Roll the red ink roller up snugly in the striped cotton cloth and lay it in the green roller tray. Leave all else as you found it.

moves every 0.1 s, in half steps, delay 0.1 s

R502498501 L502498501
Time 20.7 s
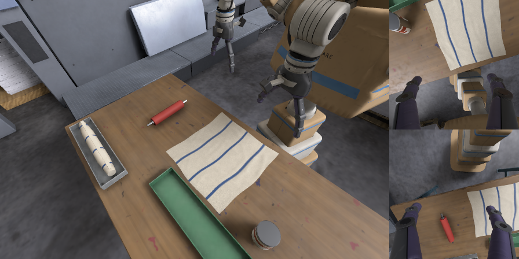C551 R526595415500600500542500409126t500426646i500574647e537520468 L557594336500600500458500591126t500575646i500426647e606519313

B503498504
L504498501 B510493513
B518487525
R498500501 B527481536
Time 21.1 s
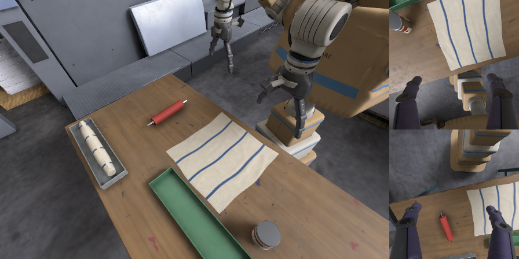C551 R521595412500600500545500411126t500426646i500574647e530520465 L555594334500600500455500589126t500575646i500426647e605519313

B534477544
B538474550
B539473552
B538474551
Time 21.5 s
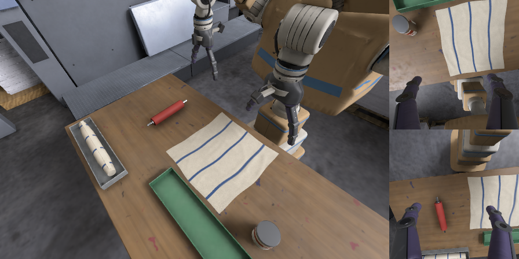C551 R503596400500600500557500418126t500426646i500574647e505520453 L547594328500600500442500582126t500575646i500426647e600519313

B533478544
B528481536
B519487524
B510493512
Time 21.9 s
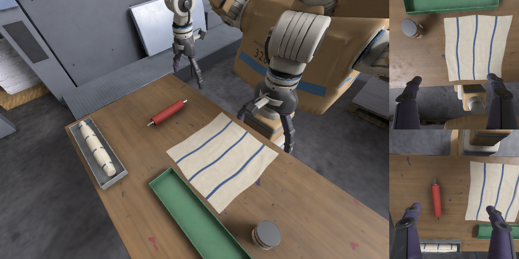C551 R490596389500600500566500425126t500426646i500574647e487520443 L542594322500600500434500575126t500575646i500426647e597519313

hold
hold
hold
hold
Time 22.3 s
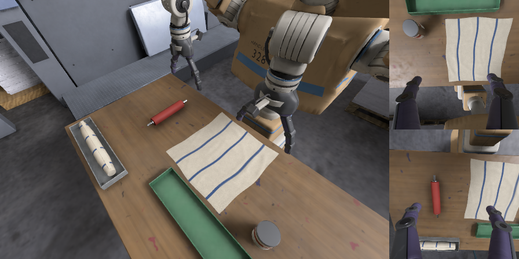C551 R490595388500600500566500425126t500426646i500574647e486520442 L543594322500600500434500575126t500575646i500426647e597519313

hold
hold
hold
R487510509497500503500t500503500i500497500e495502509
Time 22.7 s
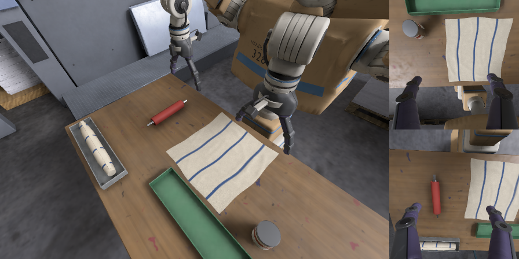C551 R490596388500600500566500425126t500426646i500574647e486520442 L542594321500600500434500575126t500575646i500426647e597519313

R471524515495500505500t500512500i500488500e492502521
R462532519494500507500t500512500e493500527
R460534518494498509500t500510499i500490499e489504526
R462538519491498510500t500507500i500490500e479516523
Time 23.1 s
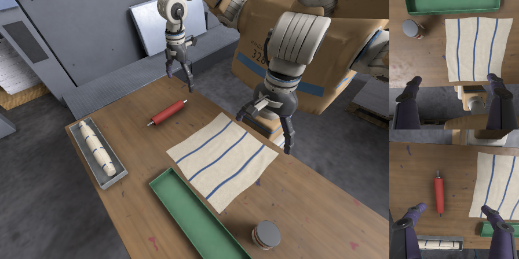C551 R481603391494600496567500426103t500440646i500560647e484521447 L543594322500600500434500575126t500575646i500426647e597519313

R462542519491500510500t500505500i500489500
R464548517491500510500t500505500i500488500
R465552515491498510500t500506500i500489500
R469552514491498510500t500507500i500496500
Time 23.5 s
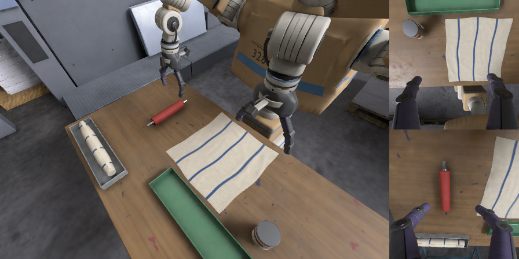C551 R474613394489599490567500426085t500446646i500547647e478527453 L542594322500600500434500575126t500575646i500426647e597519313

R472552513491500512500t500508500i500496500
R477554510491500512500t500508500i500497500
R482556505493500511500t500504500i500486499
R487554503496500507500t500500499i500499500
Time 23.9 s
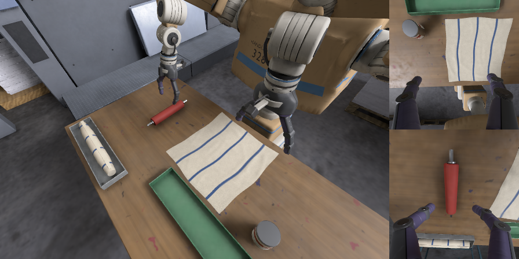C551 R468625396481597484567501426070t500455646i500541647e473534455 L542594322500600500434500575126t500575646i500426647e597519313

R489554501t500501500i500502500e479548494
R492552500498500501500t500502500e479554494
R494552498e484548491
R496548499
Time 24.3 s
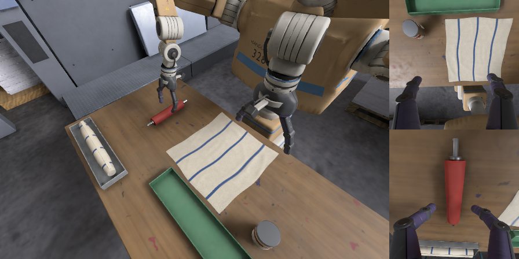C551 R465637396480597483567501426070t500456646i500543647e469544454 L542594322500600500434500575126t500575646i500426647e597519313

R498540499
R500522500
hold
R504498501
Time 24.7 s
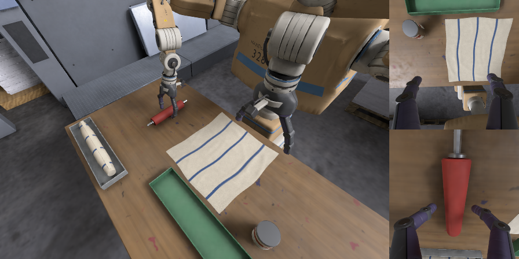C551 R464644396480597483567501426070t500457646i500543647e468548453 L542594322500600500434500575126t500575646i500426647e597519313

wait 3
R504496501
R504494499
R504494499
hold
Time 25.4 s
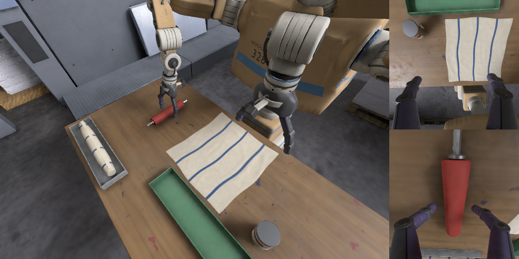C551 R465643396480596483567501426070t500457646i500543647e468548453 L542594322500600500434500575126t500575646i500426647e597519313

hold
R504502501
R504508501
hold
hold
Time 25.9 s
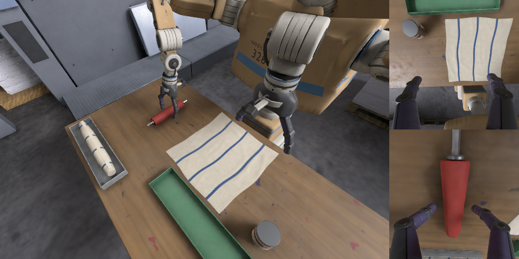C551 R465645396480597483567501426070t500457646i500543647e468549452 L542594322500600500434500575126t500575646i500426647e597519313

hold
Rt500505500i500495500
hold
Rt500505500i500495500
Rt500505500i500495500
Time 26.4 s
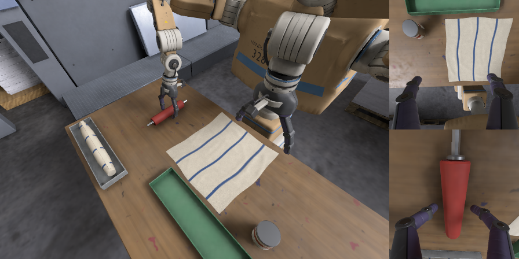C551 R465645396480596483567501426061t500461646i500539647e468549452 L542594322500600500434500575126t500575646i500426647e597519313

Rt500505500i500495500
Rt500505500i500495500
Rt500505500i500495500
Rt500505500i500495500
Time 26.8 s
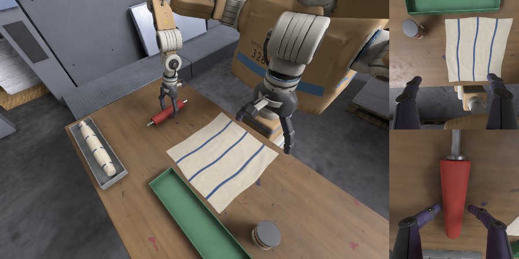C551 R465645396480596483567501426051t500467646i500534647e468549452 L542594322500600500434500575126t500575646i500426647e597519313

Rt500505500i500495500
Rt500505500i500495500
Rt500505500i500495500
Rt500501500i500495500
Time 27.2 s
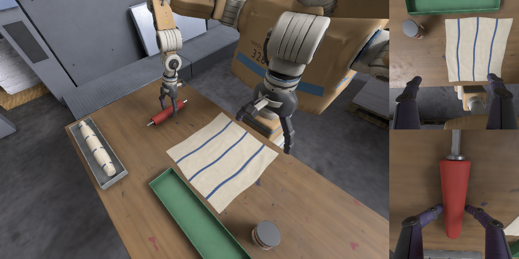C551 R465645396480596483567501426039t500472646i500528647e468549452 L542594322500600500434500575126t500575646i500426647e597519313

Rt500499500i500495500
Rt500508498i500491497
Rt500522492i500472489
Rt500534485i500458477
Rt500536482i500454472
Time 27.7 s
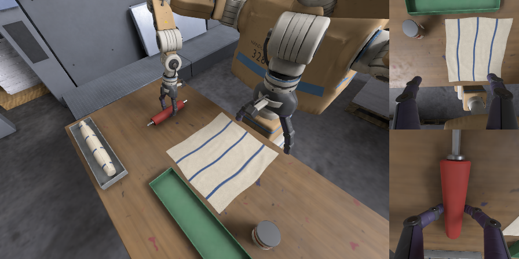C551 R465645396480596483567501426033t500475646i500524646e468549452 L542594322500600500434500575126t500575646i500426647e597519313

Ri500453472
Rt500534483
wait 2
R507476498500496500500 L507504504t500488500i500512500
R512456495500492500500 L511508507e502500499
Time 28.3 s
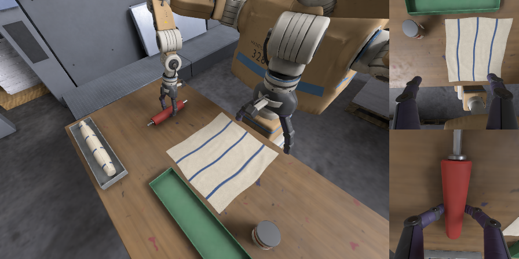C551 R465643395480597483568501427032t500476645i500525646e468548453 L543594322500600500434500575125t500571647i500429647e597519313

R514452495500490500500 L514512508t500489499i500511499e504498499
R514458493500490500500 L514512508t500493499i500510499e505498497
R517470492500486500500 L514512510t500494500i500512500e505500495
R520480489500480500500 L514514510t500495500i500512500e505500495
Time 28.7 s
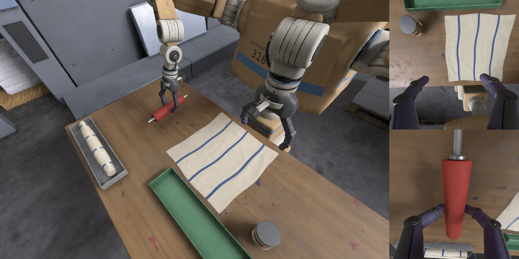C551 R468636394482597481574501433032t500476645i500525646e469544454 L545597324500600500434500575096t500558646i500445646e599518312

R525486486500476500500 L516514511t500494500i500513500e505502495
R527486485500474500500 L516514511t500493500i500512500e504502495
R532486482500474500500 L516516511t500492500i500512500e502504494
R534486480500474500500 L516516511t500492500i500512500
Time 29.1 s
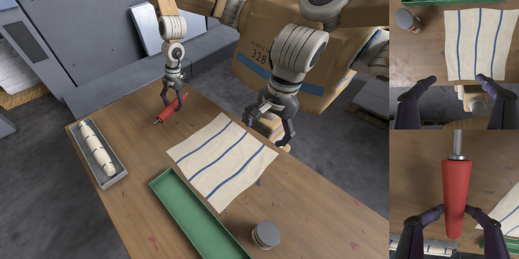C551 R473634391486597478585500448032t500476645i500525646e470542452 L547601326500600500434500575073t500550646i500460646e600518311

R537488477500474500500 L518516511t500492500i500512500
R538490475500472500500 L517516513t500492500i500505500
R542492474500472500500 L517518513t500491500i500505500
R545492473500472500500 L517518513t500488500
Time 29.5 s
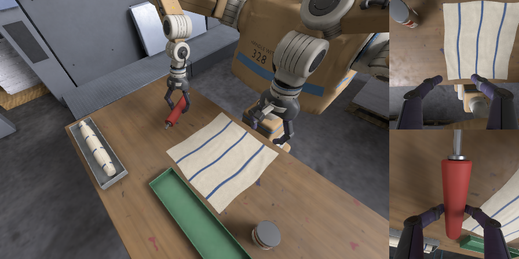C551 R481632385491597476594501466032t500476645i500525646e471541448 L550605328500600500434500575053t500539646i500469647e601520309

R546490469500472500500 L517518513t500499500i500502500
R548490468500470500500e512492464 L517518513t500492498i500515496
R548492468500470500500e514492462 L517520513t500495500i500501500
R546492469498472499500e514496464 L517520513t500487498i500515496
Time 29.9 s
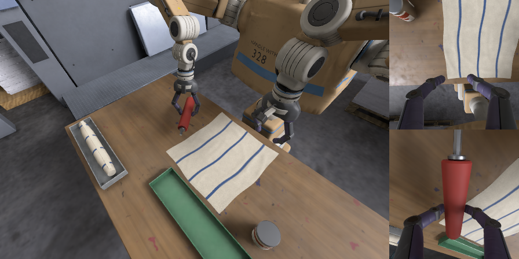C551 R491632378496597475599501487032t500476645i500525646e474540440 L553610331500600500434500575035t500530645i500478645e601522307

R546494469498472499500e514500464 L517518513t500499501i500494502
R546494469498470499500 L517516513
R548496468500470500500 L517518515
R548496468500470500500 L515518514
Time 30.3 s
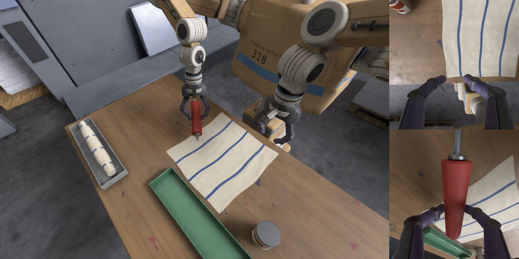C551 R500631371502597474600501509032t500476645i500525646e477540433 L557614334500600500434500575038t500528646i500474647e600524306

R551498466500470500500 L517518515i500498500
R552500462498472499500 L515518514e492518490
R552500462498472499500 L515518512e492520490
R552502462500472500500 L516518511
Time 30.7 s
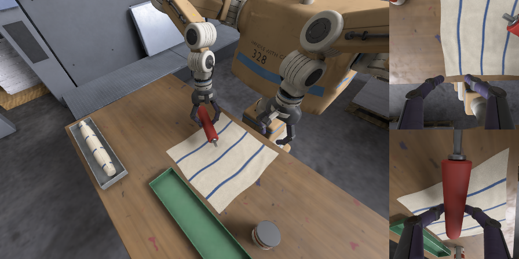C551 R511632363508596475595501531032t500476645i500525646e482541423 L560619336500600500434500575040t500529646i500472647e598527304

R549502466500474500500 L515516512
R546504467498474499500 L517516515
R541506470498474499500e529506462 L515514514
R536506473499476502500 L513514512
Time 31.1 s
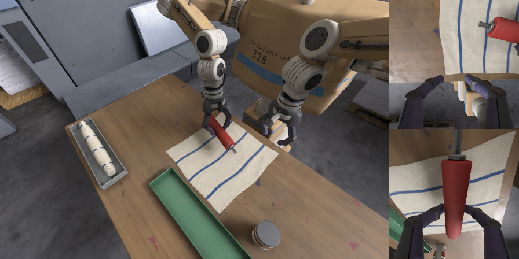C551 R521634355512596477587500549032t500476645i500525646e488542414 L563622338500600500434500575040t500529646i500472647e597528304

R531508477500476500500 L513514512
R528510481498478499500 L513514512
R523512485498482499500 L511512511
R518518488498488499500 L511512511
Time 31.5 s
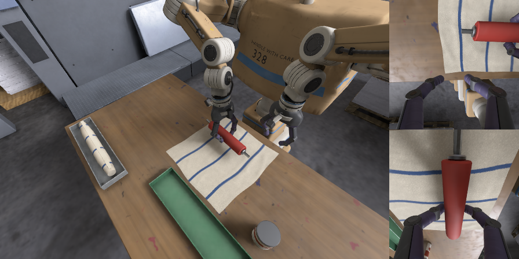C551 R527637350516596479578501562032t500476645i500525646e493544409 L565626340500600500434500575040t500529646i500472647e595530304

R515530492500492500500 L509512513
R510536494499494502500 L508510510
R506524500 L506504508
R501504502498500499500
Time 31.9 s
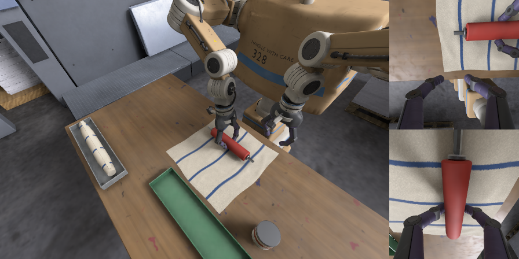C551 R529644349516597480575501566032t500476645i500525646e495550405 L567628342500600500434500575040t500529646i500472647e594532304

hold
hold
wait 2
R499496504
R498496506 L501496504
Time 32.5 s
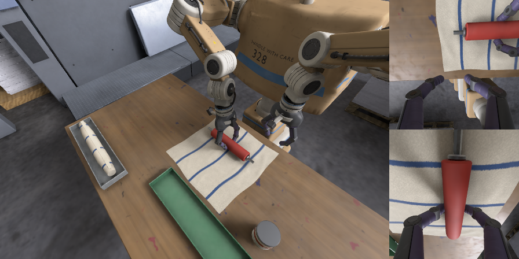C551 R529644349517596479575501566032t500476645i500525646e494550405 L567628342500600500434500575040t500529646i500472647e594532304

Rt500533484i500452471
hold
hold
R499498502t500518494i500473490
Rt500501500i500499500
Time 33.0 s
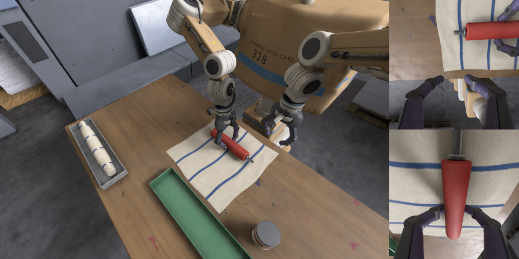C551 R529644349517596479575501566032t500476645i500525646e494550406 L567628342500600500434500575040t500529646i500472647e594531304

R501496502t500498500i500502500
Rt500496500i500503500
Rt500490500i500509500
Rt500489500i500510500
